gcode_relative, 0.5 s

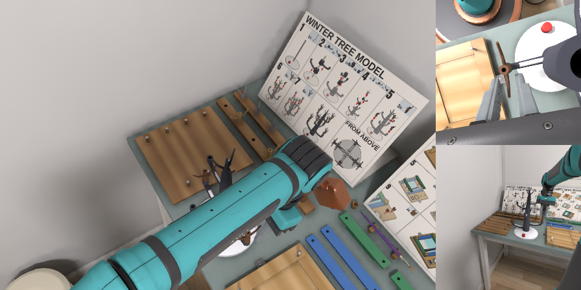R 349 -307 137, -16 31 -94, 89 45 0, 20. Base. Camera 16 -215 925, 58 -1 -81, -2 -100 0

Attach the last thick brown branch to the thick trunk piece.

G91 G1 X14.8 Y-24.9 Z7.3 A-0.4 B-0.4 C1.0 S20.3
